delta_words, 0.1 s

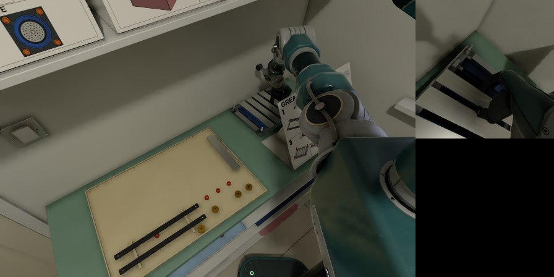R 302 760 890, -11 99 -9, 82 14 56, 34, tips 15 23 124, 24 71 125, 6 72 125, -10 41 62, -21 40 56. Base. Camera 1649, -5 76 65, 100 7 0

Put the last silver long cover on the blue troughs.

R right 0 open 1t500499500i500500500m500500500r500501502l501500502
